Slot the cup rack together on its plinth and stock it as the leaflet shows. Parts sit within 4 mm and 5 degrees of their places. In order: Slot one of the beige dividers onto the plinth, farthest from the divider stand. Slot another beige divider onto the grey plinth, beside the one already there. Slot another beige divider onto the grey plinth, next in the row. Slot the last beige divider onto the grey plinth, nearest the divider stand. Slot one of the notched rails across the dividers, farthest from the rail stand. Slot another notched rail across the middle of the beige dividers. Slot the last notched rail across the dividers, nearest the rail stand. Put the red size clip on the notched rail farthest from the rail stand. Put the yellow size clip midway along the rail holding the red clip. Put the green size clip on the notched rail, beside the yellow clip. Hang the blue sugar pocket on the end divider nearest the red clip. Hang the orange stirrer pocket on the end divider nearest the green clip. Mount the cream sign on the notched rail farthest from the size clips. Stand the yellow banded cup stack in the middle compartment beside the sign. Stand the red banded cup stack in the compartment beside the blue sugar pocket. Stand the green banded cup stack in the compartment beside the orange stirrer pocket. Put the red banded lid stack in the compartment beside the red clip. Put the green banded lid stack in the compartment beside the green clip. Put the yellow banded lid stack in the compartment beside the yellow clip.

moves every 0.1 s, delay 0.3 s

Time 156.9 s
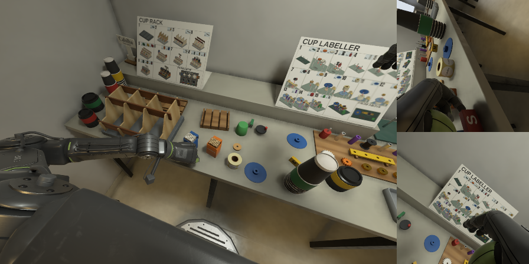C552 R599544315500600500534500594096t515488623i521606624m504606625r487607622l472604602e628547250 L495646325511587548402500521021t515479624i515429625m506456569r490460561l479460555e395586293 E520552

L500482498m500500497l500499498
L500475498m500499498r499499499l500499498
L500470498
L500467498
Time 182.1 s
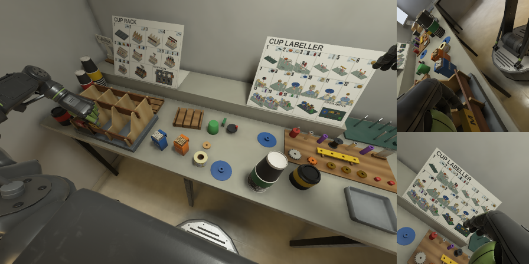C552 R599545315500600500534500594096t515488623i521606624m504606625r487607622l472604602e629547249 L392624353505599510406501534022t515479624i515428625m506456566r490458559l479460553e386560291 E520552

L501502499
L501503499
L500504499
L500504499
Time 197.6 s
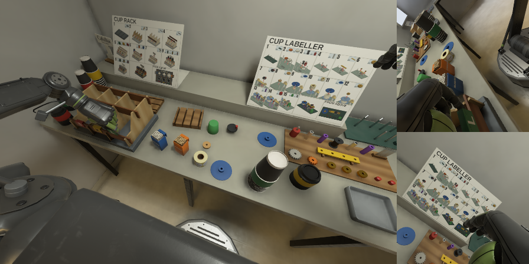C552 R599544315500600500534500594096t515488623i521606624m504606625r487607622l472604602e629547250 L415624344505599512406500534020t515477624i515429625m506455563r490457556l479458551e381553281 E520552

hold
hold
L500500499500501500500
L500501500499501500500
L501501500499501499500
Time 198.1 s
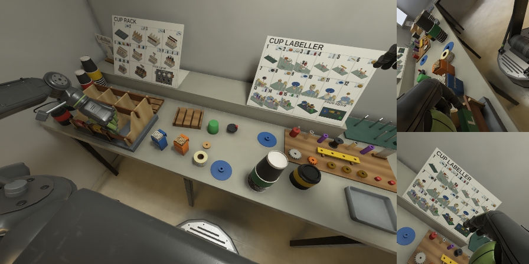C552 R599544315500600500534500594096t515488623i521606624m504606625r487607622l472604602e629547250 L415624344505599512406500534020t515477624i515429625m506455563r490457556l478458551e381553281 E520552

L501502500499501499500
L500503500
L500503500
L500503499
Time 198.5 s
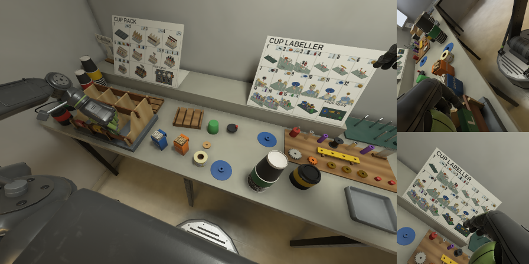C552 R599544315500600500534500594096t515488623i521606624m504606625r487607622l472604602e629547250 L415625345506599511406502535020t515477624i515429625m506455563r490457556l478458551e381554282 E520552

L501503499
L501503499
L501503499
hold
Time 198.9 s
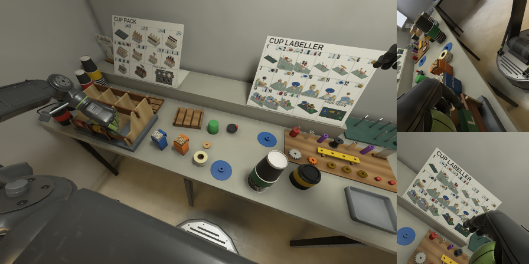C552 R599544315500600500534500594096t515488623i521606624m504606625r487607622l472604602e629547250 L415627345506599511406502535020t515477624i515429625m506455563r490457556l478458551e382555283 E520552

hold
hold
Lt501494499i501506499
Lt501500500i500501500
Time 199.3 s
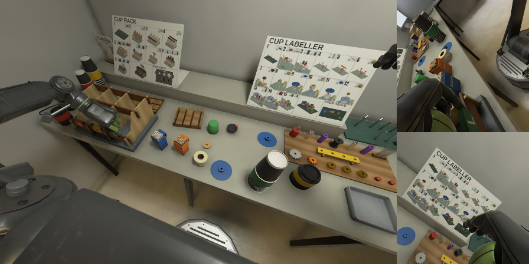C552 R599544315500600500534500594096t515488623i521606624m504606625r487607622l472604602e629547250 L415628345506599511406502535020t515477624i515429625m506455563r490457556l479458551e382555283 E520552

Lt500502500i500498500
Lt500504500i500496500
Lt499506500i500494500m500501503r500501502l500501501
Lt500506500i500494500m500501506r500502504l501503503
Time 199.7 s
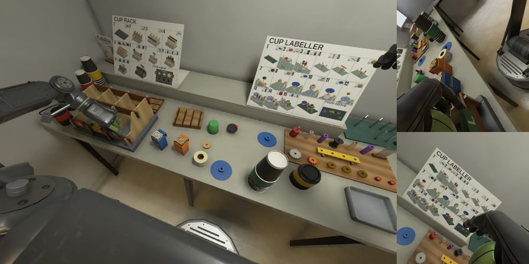C552 R599544315500600500534500594096t515488623i521606624m504606625r487607622l472604602e629547250 L415628345506599511406502535022t515479624i515428625m506455563r490457556l478458551e382555283 E520552

Lt500504500i500497500r500501503l500502505
Lm500500506r500501506l500501503
Lm500500506l500500502
Lr500501505l500500502
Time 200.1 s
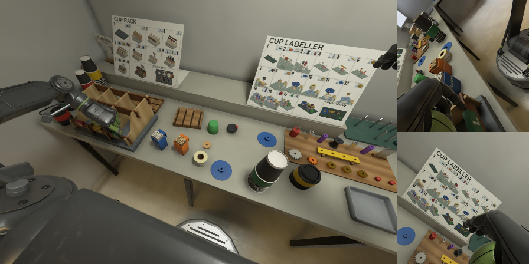C552 R599544315500600500534500594096t515488623i521606624m504606625r487607622l472604602e629547250 L415628345506599511406502535031t515484624i515422625m506456567r490459559l479461553e382555283 E520552

Lr500500502
Lr500500502
Ll501500502
L501497498
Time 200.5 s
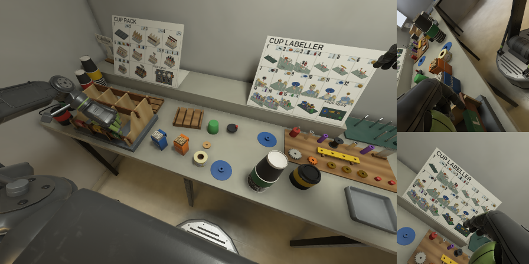C552 R599544315500600500534500594096t515488623i521606624m504606625r487607622l472604602e629547250 L415628345506599511406502535032t515485624i515421625m506456574r490460565l478461557e382555283 E520552

L501494499
L501488499l500500501
L501481499
L501475499
L501470499
L505468498500498500500
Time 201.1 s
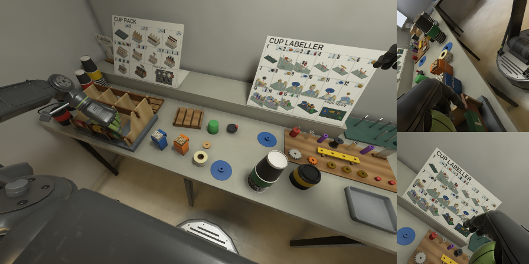C552 R599544315500600500534500594096t515488623i521606624m504606625r487607622l472604602e629547250 L415626345506599511406502535032t515485624i515421625m506456574r490460566l479461559e381555283 E520552

L512468497500496500500
L522473497500494500500
L534480497500490500500
L543487496500487500500
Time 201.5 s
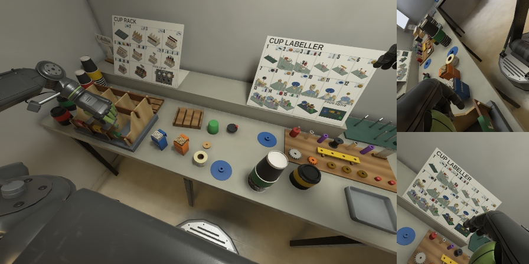C552 R599544315500600500534500594096t515488623i521606624m504606625r487607622l472604602e629547250 L416614345506599511406502534032t515486624i515421625m506456574r490460566l479461559e381552280 E520552

L547492495501486500500
L548495495501486500500
L549496496501486500500
L548496496501485500500
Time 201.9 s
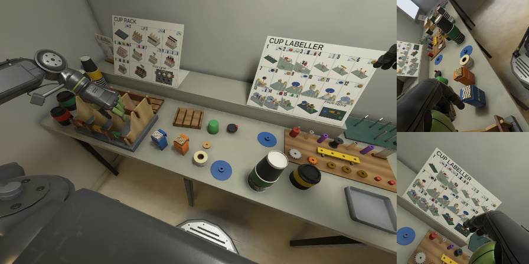C552 R599544315500600500534500594096t515488623i521606624m504606625r487607622l472604602e629547250 L429606344504599511402501521032t515486624i515422625m506456574r490460566l479461559e380550278 E520552

L548497494501485500500
L548498493501485500500
L548499492500485499500e510510521
L548498491500485499500
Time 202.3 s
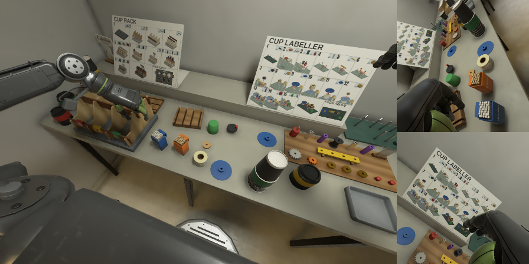C552 R599544315500600500534500594096t515488623i521606624m504606625r487607622l472604602e629547250 L450604343500599513400500500032t515486624i515422625m506456574r490460566l479461559e381552281 E520552

L547498490500485500500e518513530
L547499489501485500500
L547499489501485500500
L547500489500485500500
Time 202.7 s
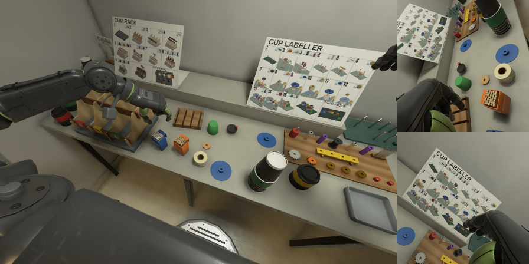C552 R599545315500600500534500594096t515488623i521606624m504606625r487607622l472604602e629548249 L470605340497599513402500478032t515486624i515422625m506456574r490460566l479461559e385558290 E520552

L547501488500485499500
L546501488500485499500e548516538
L546501487500485500500
L546500487501485500500
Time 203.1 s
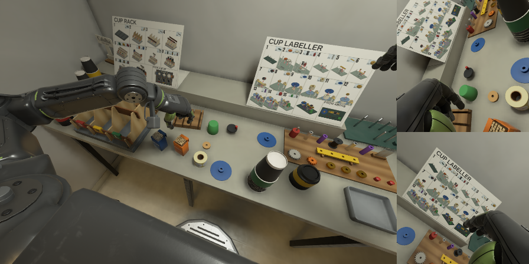C552 R599545315500600500534500594096t515488623i521606624m504606625r487607622l472604602e629547250 L490605336494599512409500458032t515486624i515422625m506456574r490460566l479461559e397565305 E520552

L545501487501485500500
L542502487500485500500
L538502487500487500500
L533502489500489500500
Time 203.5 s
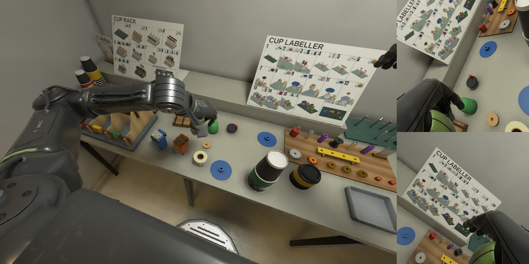C552 R599544315500600500534500594096t515488623i521606624m504606625r487607622l472604602e628547250 L510605331492599511421500439032t515486624i515422625m506456574r490460566l479461559e420571321 E520552

L527501492500491500500
L519500495501493500500
L511500496501496500500
L505500497
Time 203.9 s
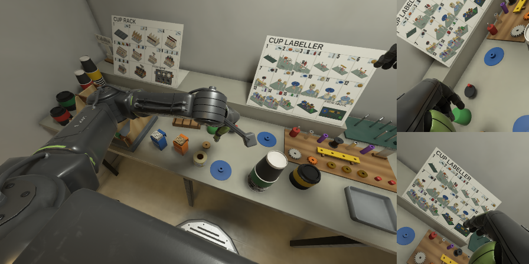C552 R599544315500600500534500594096t515488623i521606624m504606625r487607622l472604602e628547250 L526606326490599509434500425032t515486624i515422625m506456574r490460566l479461559e444575327 E520552

hold
hold
hold
L499499499
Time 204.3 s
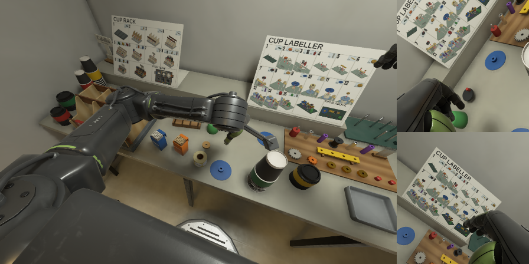C552 R599544315500600500534500594096t515488623i521606624m504606625r487607622l472604602e628547250 L533607325489599509440500420032t515486624i515422625m506456574r490460566l479461559e453576328 E520552

hold
L498500499
hold
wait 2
Li500498500m500500501
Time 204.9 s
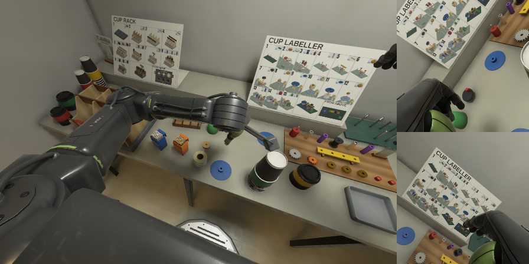C552 R599544315500600500534500594096t515488623i521606624m504606625r487607622l472604602e628547250 L533607325489599509439500420032t515486624i515422625m506456574r490460566l479461559e453576328 E520552

Lt500506501i502492502m499499512
Lt500516501i504484502m498486535
Lt500523499i507478499m499463546
Lt500520498i506485498m501443537
Li505489498m502451517
Lm501472503
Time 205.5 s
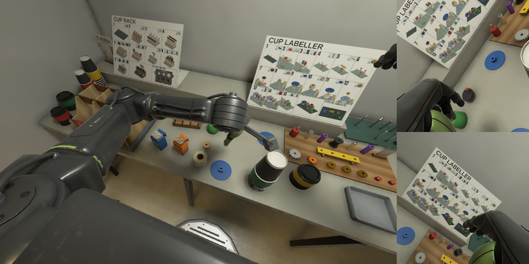C552 R599544315500600500534500594096t515488623i521606624m504606625r487607622l472604602e628547250 L533607325489599509439500420043t515492625i517412627m505455589r490460566l479461559e453576328 E520552

Lm500490499
hold
B500502500
B500510500
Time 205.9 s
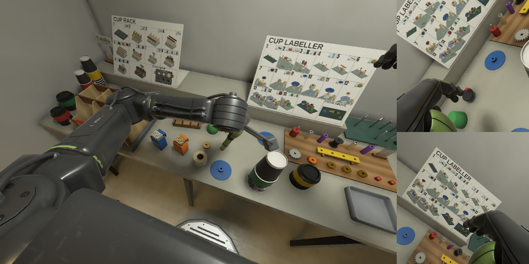C552 R599544315500600500534500594096t515488623i521606624m504606625r487607622l472604602e628547250 L533607325489599509439500420096t515512623i523395624m506397626r490460566l479461559e453576328 E520552

B500520500
L495499501 B500531500
B500541500
B500550500
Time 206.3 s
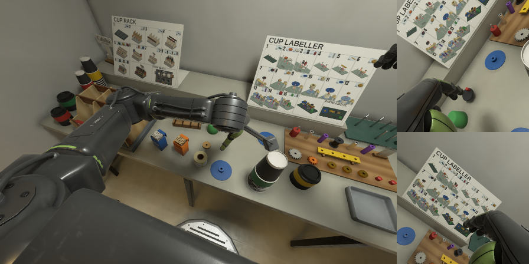C552 R599544315500600500534500594096t515488623i521606624m504606625r487607622l472604602e627547250 L532607325488599509439500420096t515512623i524394624m506394625r490460566l479461559e451576328 E520552

B500556500
B500561500
B500564500
B500566499
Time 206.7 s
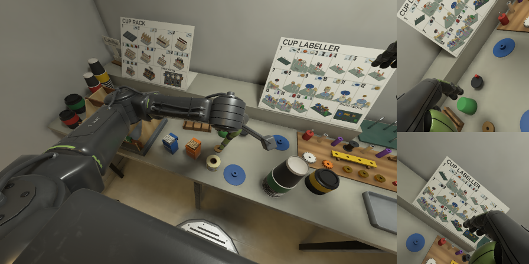C552 R598544316500600500534500594096t515488623i521606624m504606625r487607622l472604602e627546251 L531607325489599509440500420096t515512623i524394624m506394625r490460566l479461559e451576328 E520552

B500565499
B500563500
B500559500
B500554500
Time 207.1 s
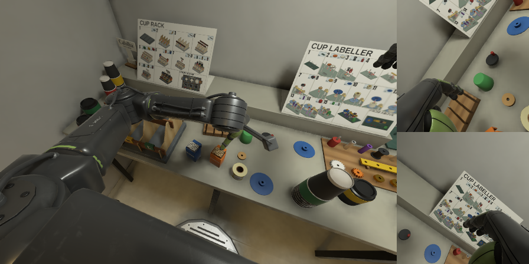C552 R599544315500600500534500594096t515488623i521606624m504606625r487607622l472604602e628547250 L532607325489599509439500420096t515512623i524394624m506394625r490460566l479461559e452576328 E520552

B500546500
L501499498500499500500 B500537500
B500527500
L503499498500500500500 B500517500
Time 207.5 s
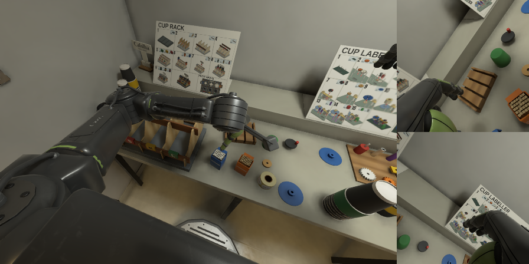C552 R599544315500600500534500594096t515488623i521606624m504606625r487607622l472604602e629547249 L533607325489599509439500420096t515512623i524394624m506394625r490460566l479461559e454576327 E520552

hold
hold
Lt500499500i500502501m500501500 B500500500
L501501498t500489501i500514501m500512500
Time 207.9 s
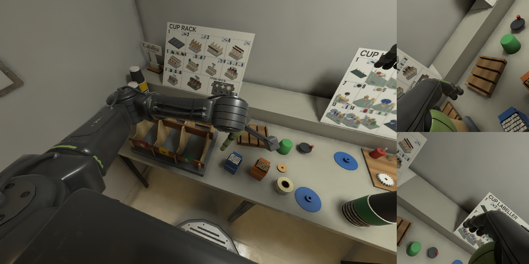C552 R600544315500600500534500594096t515488623i521606624m504606625r487607622l472604602e630547249 L533607324489599508440500420096t515512623i524394624m506394625r490460566l479461559e455576327 E520552

L500505497t500491501
L502509493t500492501m500511500
L506513490t500494500
L511518487t500494501i500501500m500501500
